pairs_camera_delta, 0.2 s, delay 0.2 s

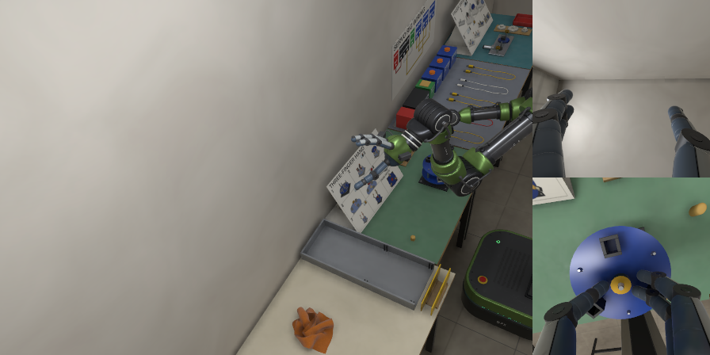R 823 -76 2166, 21 64 74, 64 -66 39, 34, tips 0 -26 146, 12 30 147, -12 22 146. L 246 -37 1211, -92 32 -21, 13 78 61, 126, tips 0 75 145, 12 -74 147, -12 -74 146. Base. Camera 2592, -20 -66 -72

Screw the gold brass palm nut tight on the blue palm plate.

R: position x=-1 y=+1 z=+0 rotation rx=-13.2 ry=-41.0 rz=-45.2 grip=-1 thumb thumb_x=+0 thumb_y=+0 thumb_z=+0 index index_x=+0 index_y=-4 index_z=-1 middle middle_x=+0 middle_y=+3 middle_z=+1 | L: position x=-1 y=+0 z=+1 index index_x=+0 index_y=+0 index_z=+0 middle middle_x=+0 middle_y=-1 middle_z=+0 | base forward=+0 left=+0 turn_left=+0.0
